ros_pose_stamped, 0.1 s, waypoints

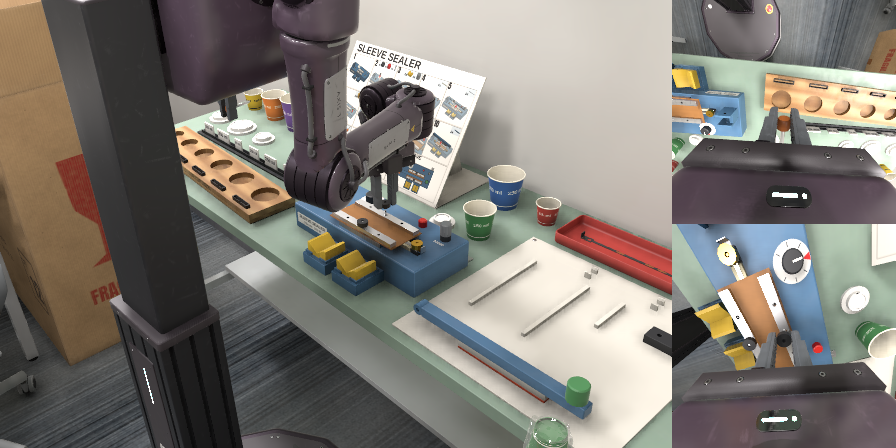R 362 -45 109, 0 0 -100, 95 -31 0, 21. L 248 294 241, 0 0 -100, 5 100 0, 17. Base. Camera -479 -870 779, 56 65 -52, 73 -68 -6
right_pose: {position: {x: 0.3619, y: -0.0452, z: 0.1094}, orientation: {x: 0.808, y: 0.589, z: -0.001, w: 0.002}}
right_gripper: {position: 0.0206}
left_pose: {position: {x: 0.2485, y: 0.2941, z: 0.2407}, orientation: {x: -0.027, y: -1.000, z: 0.002, w: 0.002}}
left_gripper: {position: 0.0167}
base: {forward: 0.0000, left: 0.0000, turn_left: 0.000}

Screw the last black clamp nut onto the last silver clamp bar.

right_pose: {position: {x: 0.3622, y: -0.0453, z: 0.1073}, orientation: {x: 0.810, y: 0.586, z: 0.000, w: 0.000}}
right_gripper: {position: 0.0000}
left_pose: {position: {x: 0.2485, y: 0.2938, z: 0.2408}, orientation: {x: -0.022, y: -1.000, z: 0.000, w: -0.001}}
left_gripper: {position: 0.0000}
base: {forward: 0.0000, left: 0.0002, turn_left: 0.000}
